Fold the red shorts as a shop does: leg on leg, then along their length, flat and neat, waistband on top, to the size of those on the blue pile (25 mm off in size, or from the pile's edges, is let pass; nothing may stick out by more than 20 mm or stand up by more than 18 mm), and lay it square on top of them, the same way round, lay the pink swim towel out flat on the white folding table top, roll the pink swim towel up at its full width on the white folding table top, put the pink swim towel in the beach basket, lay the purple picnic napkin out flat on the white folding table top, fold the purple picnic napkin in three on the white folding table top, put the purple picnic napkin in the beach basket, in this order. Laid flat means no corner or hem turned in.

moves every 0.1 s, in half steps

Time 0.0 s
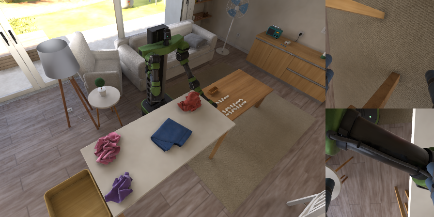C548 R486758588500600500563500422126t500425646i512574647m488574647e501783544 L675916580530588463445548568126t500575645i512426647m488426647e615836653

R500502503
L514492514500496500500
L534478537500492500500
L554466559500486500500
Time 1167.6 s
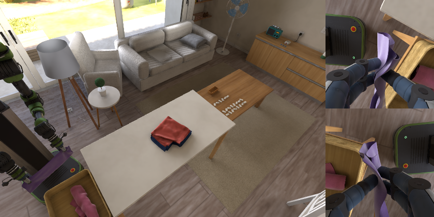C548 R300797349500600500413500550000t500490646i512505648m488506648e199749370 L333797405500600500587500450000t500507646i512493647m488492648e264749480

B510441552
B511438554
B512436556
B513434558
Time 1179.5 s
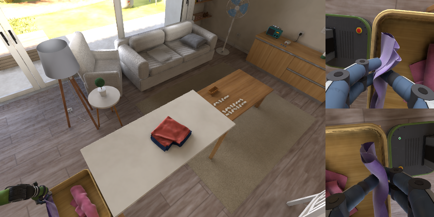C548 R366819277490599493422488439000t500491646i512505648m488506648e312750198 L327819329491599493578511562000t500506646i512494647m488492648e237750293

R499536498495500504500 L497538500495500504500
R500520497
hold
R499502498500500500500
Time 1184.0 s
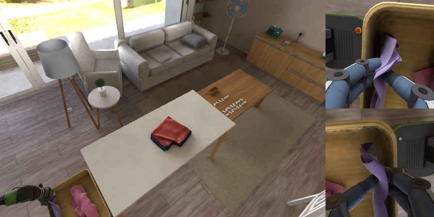C548 R368832278488599491422485439000t500491646i512505648m488506648e315751202 L328832330489599491578514561000t500506646i512494647m488492648e242751295

R508516507 L508516507
R508516507 L508514507
R509514508 L508514507
R509516505 L508516507
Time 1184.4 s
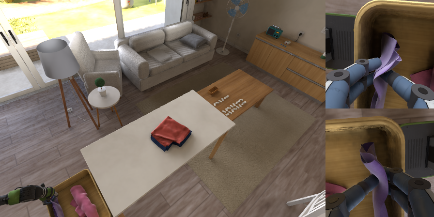C548 R369834279488599491422485439000t500491646i512505648m488506648e316751205 L329834331489599491578514561000t500506646i512494647m488492648e245751296

R511516507 L509516508
R511516507 L510516510
R510516510 L510516510
R510516510 L510516510
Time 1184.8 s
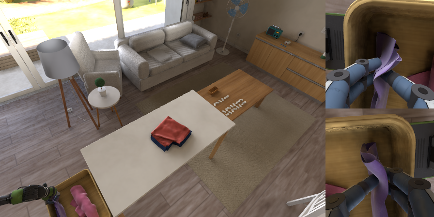C548 R371837280488599491422485439000t500491646i512505648m488506648e318752207 L331838332489599491578514561000t500506646i512494647m488492648e248752297

R512516509 L510516510
R512516509 L511516511
R512516509 L511516511
R512516509 L511516511
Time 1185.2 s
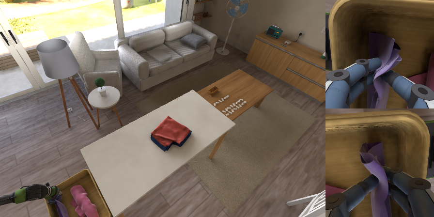C548 R373840282488599491422485439000t500491646i512505648m488506648e320752210 L333840334489599491578514561000t500506646i512494647m488492648e251752298

R512516509 L512516509502500499500
R513514510502500499500 L513514510
R513514510 L512514509
R512514509 L510514510502500499500
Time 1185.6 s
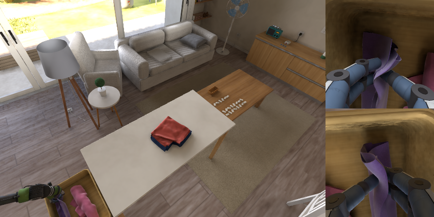C548 R375843284489599492422486439000t500491646i512505648m488506648e321752213 L336843336490599491578513561000t500506646i512494647m488492648e254752299

R512514509503500498500 L510514510
R512514509 L512514509503500498500
hold
hold
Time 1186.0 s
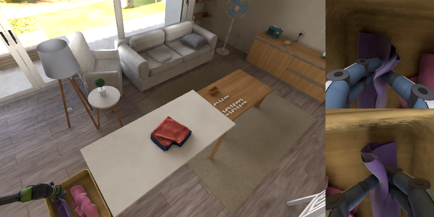C548 R377845285489599493422487439000t500491646i512505648m488506648e323752215 L338845337490599492578512561000t500506646i512494647m488492648e257752300

R500500500499500498500
hold
hold
R499500498
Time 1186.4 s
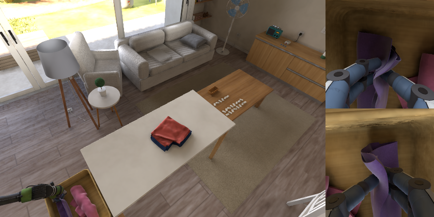C548 R377845286490599492422487439000t500491646i512505648m488506648e323752215 L338846337491599493578512561000t500506646i512494647m488492648e257752300

hold
hold
L497498500
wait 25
R504500502 L502502503498500501500
R509504505500500503500 L505504506497500502500
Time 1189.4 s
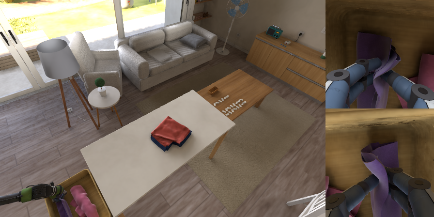C548 R378845286490599492422487439000t500491646i512505648m488506648e323752215 L338846338490599492578512561000t500506646i512494647m488492648e257752300

R513506510498500504500 L510506510
R516506510 L511506511498500504500
R516506510497500502500 L511506511498500504500
R516506510497500502500 L510506510498500504500
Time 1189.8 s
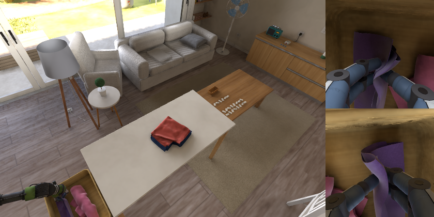C548 R380847288488599491422485439000t500491646i512505648m488506648e326751219 L340847339488599491578515561000t500506646i512494647m488492648e261751302

R516506510495500504500 L510506510497500502500
R514506512 L510506510497500502500
R514504512498500504500 L510506510497500502500
R513506510498500504500 L510504510498500504500
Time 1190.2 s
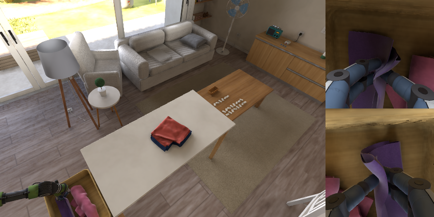C548 R383848290486598489423482439000t500491646i512505648m488506648e330751223 L342848341487599489578517561000t500506646i512494647m488492648e265751304

R514504512498500504500 L509504508498500504500
R513506510497500502500 L509504508498500504500
R513504510497500502500 L507504509498500504500
R513504510497500502500 L507504509498500504500
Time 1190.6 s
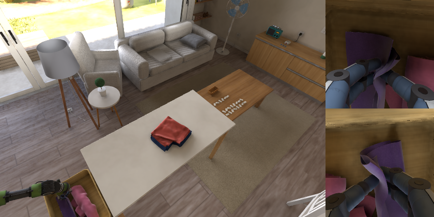C548 R385849291484598488423480439000t500491646i512505648m488506648e333750227 L343849342485598488577519561000t500506646i512494647m488492648e269750306

R513504510497500502500 L509502508497500502500
R515504509497500502500 L508504507497500502500
L505502506497500502500
L502500503
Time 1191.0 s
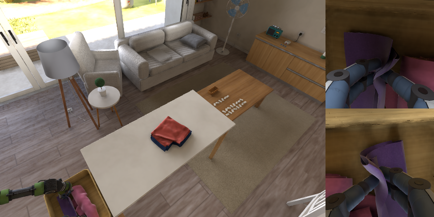C548 R387850293482597486423478440000t500491646i512505648m488506648e336749231 L345850343483598486577522560000t500506646i512494647m488492648e272749308

R500500500m500484492
hold
hold
hold
hold
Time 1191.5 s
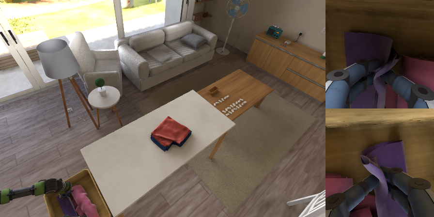C548 R387850293482597486423477440000t500491646i512505648m488506648e337748232 L345850344482597486577523560000t500506646i512494647m488492648e273749308

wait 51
R498500497498500501500 L497502500
R495504494 L497504500500500503500
R492506493498500504500 L497506500
R491506492498500504500 L497506500498500504500
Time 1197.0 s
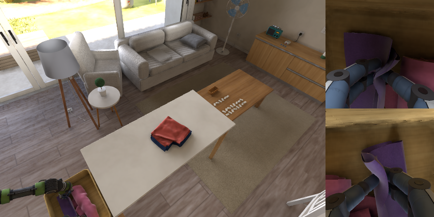C548 R386851293481597485424476440000t500491646i512505648m488506648e337748232 L345850344482597486577523560000t500506646i512494647m488492648e274749309

R491504492498500504500 L496506498
R491504489497500502500 L496506498497498502500
R491504489 L495506497
R489504489498500501500 L495504497
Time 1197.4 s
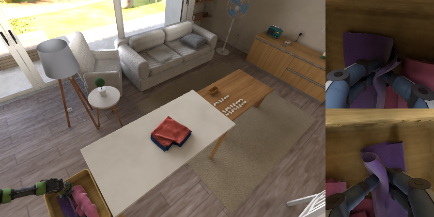C548 R385851292479597484424474440000t500491646i512505648m488506648e337748232 L344852343480597484576525560000t500506646i512494647m488492648e275748309

R487504487498500501500 L492504496498500501500
R486504488 L492502496
R487502487498500501500 L491502495
R487502487 L491502495500500503500
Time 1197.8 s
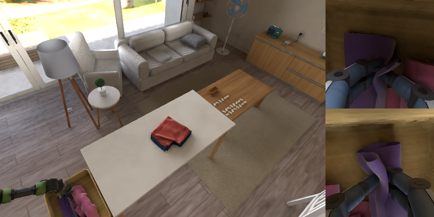C548 R384852290479596484424473440000t500491646i512505648m488506648e336749231 L344852343480597483576526560000t500506646i512494647m488492648e275748309

R487502487498500501500 L491504495
R487504487498500501500
L495502497
R494502492
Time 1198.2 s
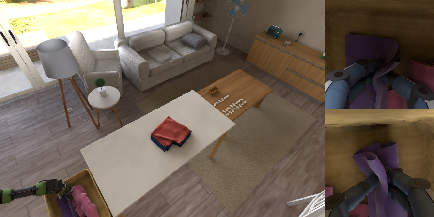C548 R382852289478596483424473440000t500491646i512505648m488506648e335749229 L343853342479596483575527560000t500506646i512494647m488492648e275748309

L496500498
hold
hold
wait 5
R495492494498500501500 L495490497498500501500
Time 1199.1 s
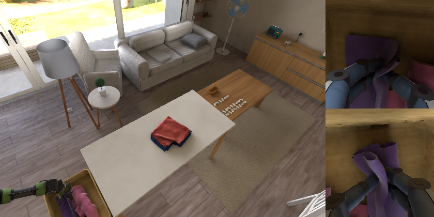C548 R382852289478596483424472441000t500491646i512505648m488506648e335749229 L343853342479596483576527560000t500506646i512494647m488492648e275749309

R494484492 L491480495
R491478492 L488472491
R491474492498500501500 L487468490
R491472492 L487466490498500501500
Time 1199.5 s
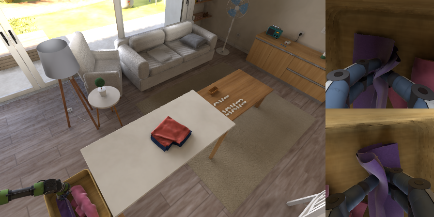C548 R381849288477596483425471441000t500491646i512505648m488506648e333750227 L341849341478596483575528560000t500506646i512494647m488492648e271749308

R491470492498500501500 L485466491
R489472489497500502500 L484466490498500504500
R484472487498500504500 L480468488498500504500
R483470485497500505500 L478468485498500504500
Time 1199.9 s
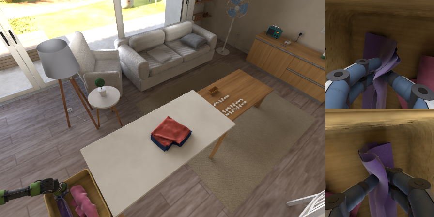C548 R379845286476595482425470441000t500491646i512505648m488506648e331751224 L339844339477595481575530559000t500506646i512494647m488492648e267750306

R480470485 L476468483498500504500
R481470482497500502500 L476468483498500504500
R481470482497500502500 L478468482497500505500
R481470482495500504500 L478468482
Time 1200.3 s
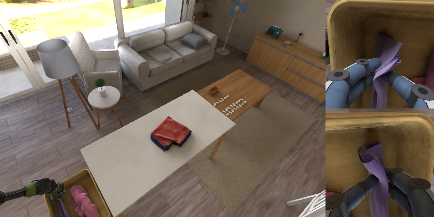C548 R376840284474595481426468442000t500491646i512505648m488506648e328751221 L335839336475595480574532559000t500506646i512494647m488492648e263751303

R481470482 L476468483495500504500
R478472482497500505500 L475470481495500504500
R473476478497500505500 L471472480497500505500
R471478477497500505500 L473474478497500505500
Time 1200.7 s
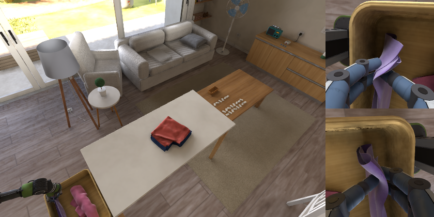C548 R373836281472594479426465442000t500491646i512505648m488506648e325752218 L332834333473594478573535558000t500506646i512494647m488492648e259752301

R470478475495500504500 L471476477497500505500
R469478474494500505500 L471476477497500505500
R471480477 L473478478497500505500
R481492482497500505500 L478488485
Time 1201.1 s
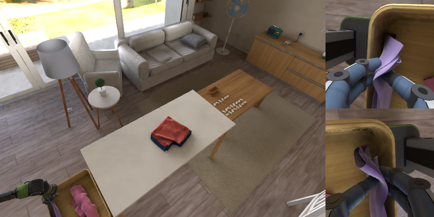C548 R368832278470592477427462443000t500491646i512505648m488506648e322752214 L328831330470592477572538558000t500506646i512494647m488492648e255752300

R491506492 L488502491
R500516497 L495512497
R504520502 L498516501
R505520503 L501518504
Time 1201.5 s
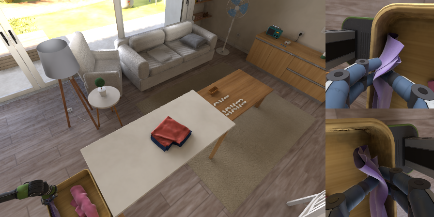C548 R368834277468592476428460443000t500491646i512505648m488506648e323752214 L327832329469592476572539557000t500506646i512494647m488492648e254752299

R505520503 L504518505
R507518502 L505518506
R507518502 L506518508
R508516504 L506518508
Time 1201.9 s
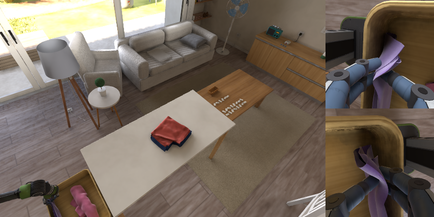C548 R369838278468592476428460443000t500491646i512505648m488506648e324752216 L328835330469592476572539557000t500506646i512494647m488492648e256752300

R508514504500500497500 L507516509
R508512504 L507514509
R508512504 L509512508502500499500
R508512504 L508514507
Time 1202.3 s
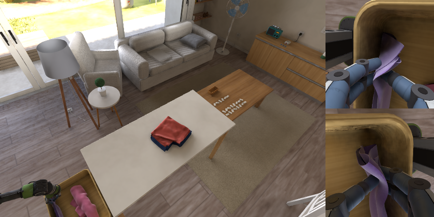C548 R370840279469592476427461443000t500491646i512505648m488506648e326752218 L330838332469592476572539557000t500506646i512494647m488492648e259752302

R508512504502500499500 L508514507502500496500
R508512504 L506516508
R507512505 L506514508
R507512505500498497500 L506514508502500499500
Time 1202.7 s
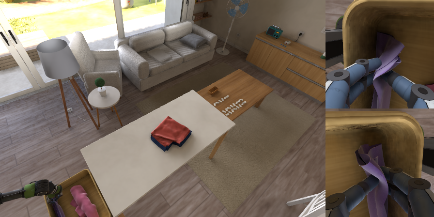C548 R372842281469592477427461443000t500491646i512505648m488506648e327751220 L331841333471593476573538557000t500506646i512494647m488492648e261751302

R507512505 L508514507
R508512504500500497500 L509514508502500499500
R509510505 L509514508
R509510505502500499500 L510512510
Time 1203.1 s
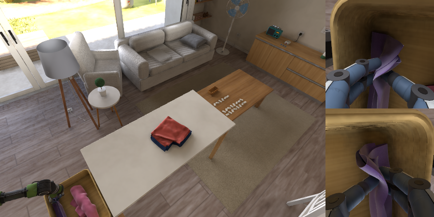C548 R373844282470593477427462443000t500491646i512505648m488506648e328751222 L333843334471593477573537558000t500506646i512494647m488492648e263751304

R508510507 L509512508502500499500
R508510507502500499500 L510514510
R509510505 L510514510502500499500
R509510505500500497500 L510514510
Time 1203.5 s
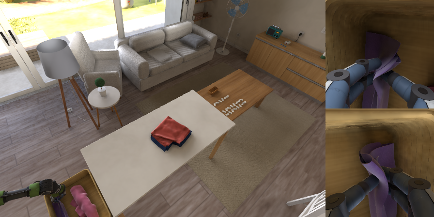C548 R375846283470593478427463443000t500491646i512505648m488506648e330751224 L335845336471593477573537558000t500506646i512494647m488492648e266751305

R508510504 L510512510
L505508506502500499500
R503502500502500499500
hold
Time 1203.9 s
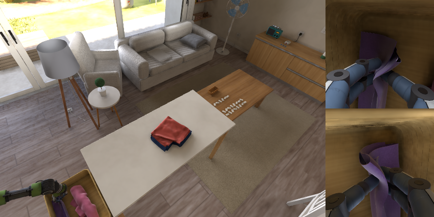C548 R376847284471593478427464442000t500491646i512505648m488506648e331750225 L336847337472593478573536558000t500506646i512494647m488492648e268750306

hold
hold
hold
R499500498
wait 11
R502502499498500501500 L502502503
R504504502 L505506506
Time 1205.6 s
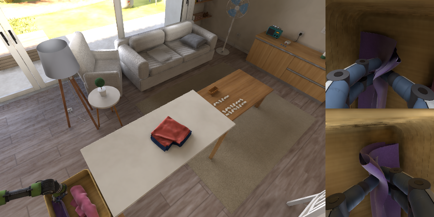C548 R376847284471593478427464442000t500491646i512505648m488506648e331750225 L336847337472593478573536558000t500506646i512494647m488492648e268750306

R507508505497500502500 L509510508
R508508507497500502500 L509512508
R509510505497500502500 L509512508
R509508505497500502500 L509510508
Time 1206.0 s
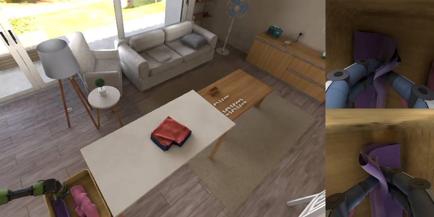C548 R377849285470592477427462443000t500491646i512505648m488506648e334750228 L338849338472593478573536558000t500506646i512494647m488492648e272749308

R509508505498500504500 L509510508
R509508505498500504500 L509510508
R509510505497500505500 L510510510
R511512507494500505500 L510510510
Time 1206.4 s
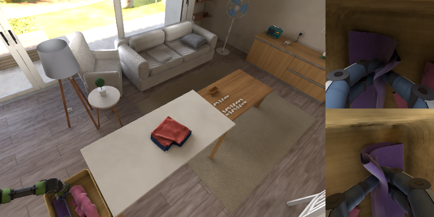C548 R378850286468591476428460443000t500491646i512505648m488506648e337748232 L339850339472593478573536558000t500506646i512494647m488492648e275749309

R512512509494500505500 L509510511
R512512509495500507500 L511510511
R512510509495500507500 L511510511
R512508509497500505500 L509510508
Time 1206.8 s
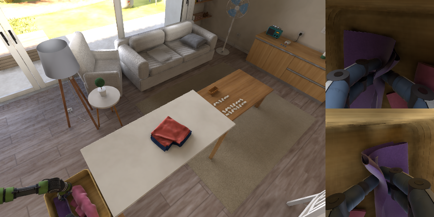C548 R381853288464589473430455445000t500491646i512505648m488506648e343745239 L341853341472593478573536558000t500506646i512494647m488492648e279747311

L505506506
R504502502498500501500
hold
hold
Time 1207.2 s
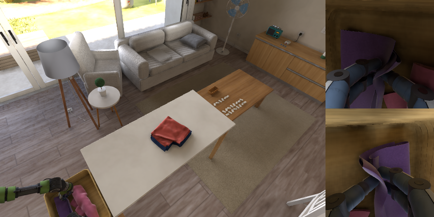C548 R382853289462588471431453446000t500491646i512505648m488506648e346743242 L342853342472593478573536558000t500506646i512494647m488492648e281746312

hold
hold
R499500498505500493500t500515492i500488493m500487493 L500498500503500495500t500486492i500511494m500512494
R502498499510500487500t500504497i500499497m500499497 L500496500509500488500t500498496i500501497m500502497
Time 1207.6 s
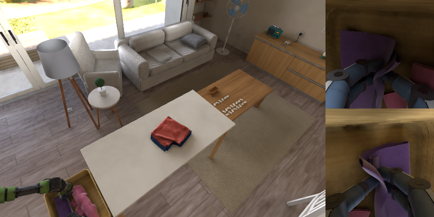C548 R382853289464589472430454445000t500491646i512505648m488506648e346743242 L342853342473594478574535558000t500506646i512494647m488492648e280747312

R499496498514500482500t500491499i500512498m500511498 L497496500513500484500t500512499i500488499m500490499
R499494498515500480500t500486500i500516499m500515499 L496494498514500482500t500517500i500484500m500486499
R500494500517500476500t500484501i500517500m500517500 L499494498515500480500t500518501i500483501m500485500
R502494503522500473500t500491500i500510500m500510500 L500494500518500478500t500510501i500491501m500491501
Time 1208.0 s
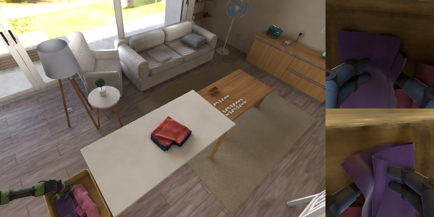C548 R382853289474595480425467442026t500477646i512521646m488521647e339747234 L342853342482597486576523560026t500522645i512479647m488479646e273749308

R505496503524500469500t500497500i500504500m500504500 L503496500519500475500t500503500i500497500m500497500
R505496503525500467500 L500496500519500475500
R507494505525500467500t500501500 L503494500519500475500
R508494507526500469500 L504492502520500477500
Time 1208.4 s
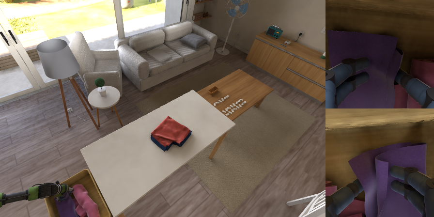C548 R384852290492599493422489439029t500477645i512522646m488522646e331750225 L343852343496600496578506562028t500524645i512478647m488478646e265751304

R509492508526500469500 L505492503521500475500
R509494508525500470500 L502492503519500475500
R506494508518498478500 L501494502514500482500
hold
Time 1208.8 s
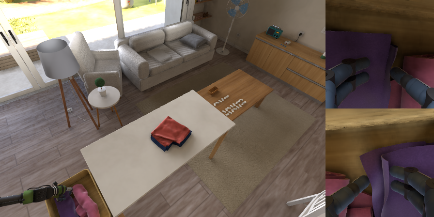C548 R386852292506600506422509439028t500477645i512522646m488522646e326751219 L344851344508600506578490562028t500524645i512478646m488478646e259752301

hold
hold
hold
hold
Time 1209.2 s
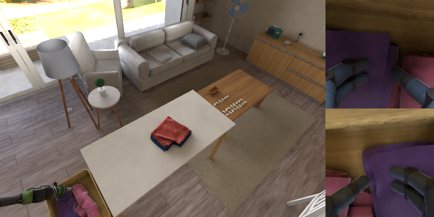C548 R386852292508599507422510438028t500477645i512522646m488522646e325752218 L345851344509599506578489562028t500524645i512478647m488478646e258752301

hold
hold
R498498497
hold
hold
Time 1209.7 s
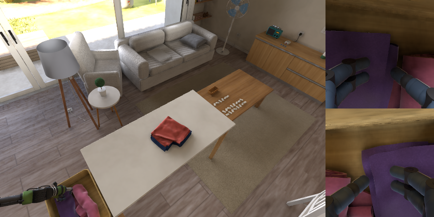C548 R386851292508599507422510438028t500477645i512522646m488522646e325752218 L344851344508599507578489562028t500524645i512478647m488478646e258752301

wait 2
R497486500 L499486498498500501500
R497472500498500501500 L499474498
R497462500497500502500 L499464498497500502500
R498458497 L498460497
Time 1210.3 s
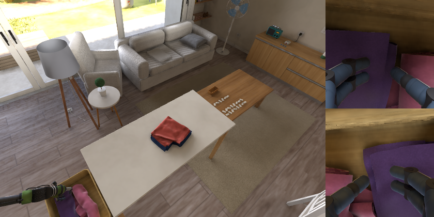C548 R386848292507600506422509438028t500477645i512522646m488522646e324752217 L344848344508600506578490562028t500524645i512478647m488478646e257752300

R498456497498500504500 L499460498498500504500
R498454497498500504500 L496458498498500504500
R493448495497500505500 L493450495497502505500
R489440493497500505500 L491440492497500505500
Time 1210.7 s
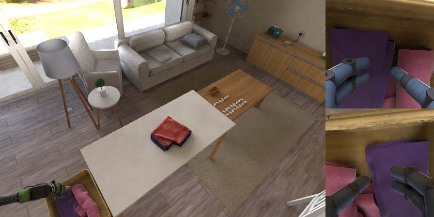C548 R385841291505600505422507438028t500477645i512522646m488522646e322752214 L344842343506600504578493562028t500524645i512478647m488478646e254752299

R485432491495500507500 L487430490495500507500
R484428490495500507500 L484428487495500507500
R484428487495500507500 L484428487495500507500
R487432487495500507500 L484432487495500507500
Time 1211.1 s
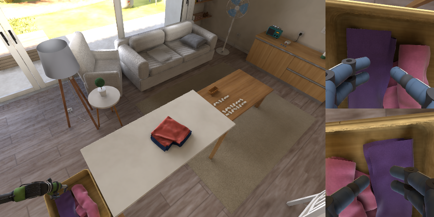C548 R383830290502600502422503438028t500477645i512522646m488522646e320752210 L342830342502600502578497562028t500524645i512478646m488478646e250752298

R490450490 L488450491
hold
hold
L499498498
